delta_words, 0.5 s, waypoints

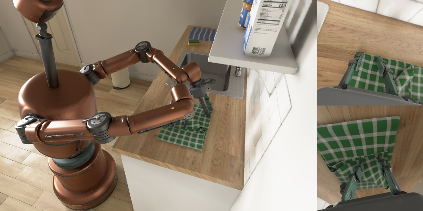R 101 781 722, 5 96 29, -98 0 18, 49. L 277 783 821, 44 88 -18, -38 0 -93, 50. Camera 1721, -1 67 74, 100 1 0

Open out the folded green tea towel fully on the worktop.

R right 1 away 2 close 16 L left 2 up 1 tipaway 0 close 17
